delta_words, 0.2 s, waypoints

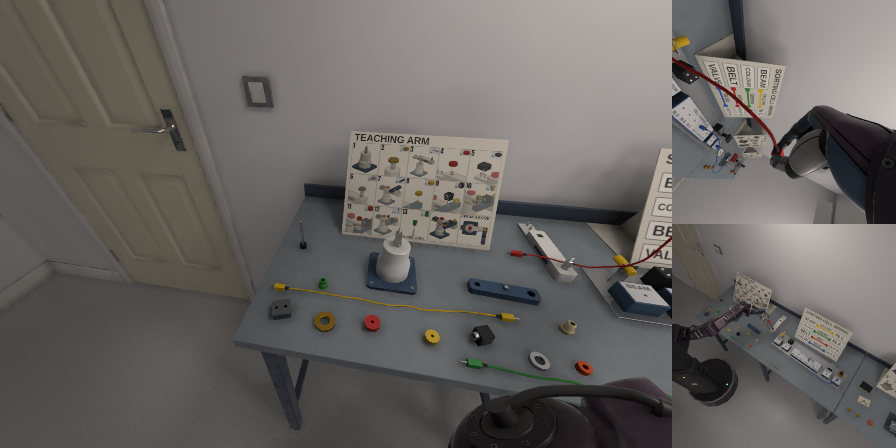R 624 136 303, 84 35 -41, 43 0 90, 3, tips 13 28 104, 14 48 105, 6 38 53, -9 36 47, -18 35 43. Base. Head -30 38. Camera 505, 0 62 79, 100 0 0

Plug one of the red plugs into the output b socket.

R left 14 up 26 away 41 tipnear 2 ccw 7 tipright 5 close 2t501515495i503485493m500499500r500500500l501499501 B500500500
